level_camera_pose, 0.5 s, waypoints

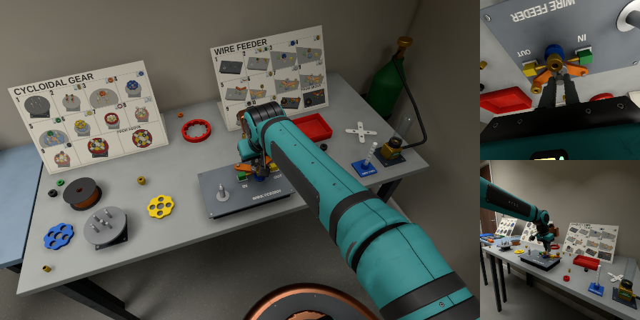R 11 640 535, -9 95 30, -96 0 -29, 16. Camera 734, -5 76 64, 100 6 0
R503660384491595530404500471016

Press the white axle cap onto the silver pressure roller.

R503662384491595530404500471000
